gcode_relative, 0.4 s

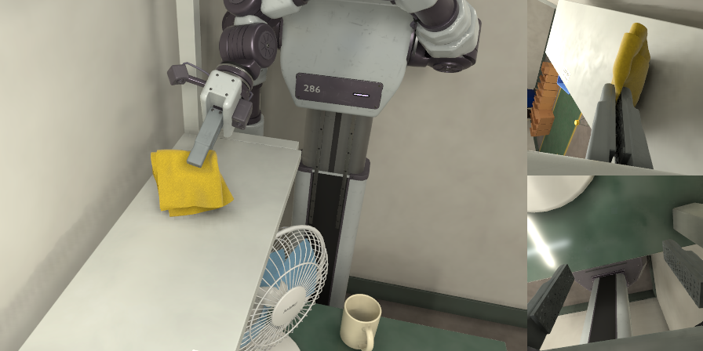R 319 -147 78, 0 0 -100, 0 -100 0, 104. L 547 -171 522, 83 -14 -54, -56 -17 -81, 3. Camera 1099 50 919, -81 -17 -57, -23 97 4

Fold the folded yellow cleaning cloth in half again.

T1 G91 G1 X0.7 Y0.4 Z-0.2
T2 G91 G1 X25.9 Y6.1 Z3.0 A0.6 B-2.4 C0.0 S0.0
